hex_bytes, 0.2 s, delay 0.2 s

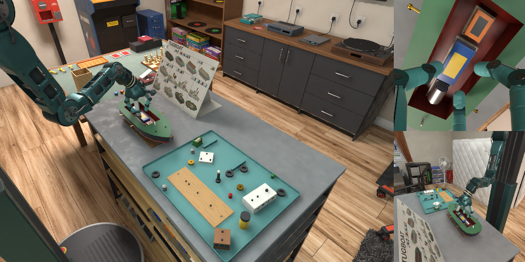R -270 655 965, 2 100 3, -78 3 -63, 48, tips 0 -33 153, 27 16 152, -27 16 152. Base. Camera 1586, 0 63 78, 100 0 0

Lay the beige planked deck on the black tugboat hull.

7FD7FD7CE800800800AC0800800800800800800800800800800800800
